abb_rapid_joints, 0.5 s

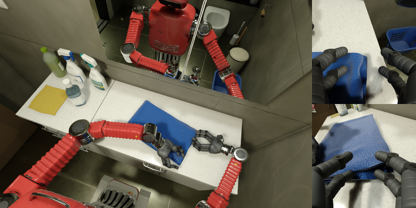R joints 55 47 -17 56 -60 96 -156, 612 -376 35, 19 94 -28, 94 -26 -23, 35, tips 18 -25 147, 18 26 146, -18 26 147, -18 -26 146. L joints 89 -5 -80 75 -77 53 -120, 453 -305 41, -19 -74 -64, -97 22 3, 54, tips 18 35 147, 18 -35 147, -18 -37 147, -18 35 147. Torso joints 312. Camera 257 -206 922, 48 11 -87, 32 -95 5
T_ROB_R: MoveAbsJ [55.4,47.3,-17.3,55.9,-60.5,96.2,-156.1], vmax, fine, tool0;
T_ROB_R: g_MoveTo 35.4;
T_ROB_R: Set_thumb [18.5,-25.5,146.7];
T_ROB_R: Set_index [18.4,26.0,146.5];
T_ROB_R: Set_middle [-18.4,25.6,146.6];
T_ROB_R: Set_ring [-18.4,-25.7,146.5];
T_ROB_L: MoveAbsJ [89.1,-4.9,-80.4,75.4,-77.3,53.1,-120.2], vmax, fine, tool0;
T_ROB_L: g_MoveTo 53.5;
T_ROB_L: Set_thumb [18.5,34.7,146.7];
T_ROB_L: Set_index [18.4,-34.8,146.7];
T_ROB_L: Set_middle [-18.4,-36.7,146.9];
T_ROB_L: Set_ring [-18.4,34.7,146.8];
Set_torso [312.4];

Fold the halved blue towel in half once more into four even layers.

T_ROB_R: MoveAbsJ [55.4,47.2,-17.4,55.8,-60.5,96.3,-156.1], vmax, fine, tool0;
T_ROB_R: g_MoveTo 35.5;
T_ROB_R: Set_thumb [18.5,-25.7,146.8];
T_ROB_R: Set_index [18.4,25.6,146.4];
T_ROB_R: Set_middle [-18.4,27.4,147.0];
T_ROB_R: Set_ring [-18.4,-25.3,146.6];
T_ROB_L: MoveAbsJ [89.1,-4.6,-80.5,76.3,-77.5,52.8,-119.6], vmax, fine, tool0;
T_ROB_L: g_MoveTo 54.0;
T_ROB_L: Set_index [18.4,-35.2,146.8];
T_ROB_L: Set_middle [-18.4,-32.5,146.0];
T_ROB_L: Set_ring [-18.4,35.1,146.9];
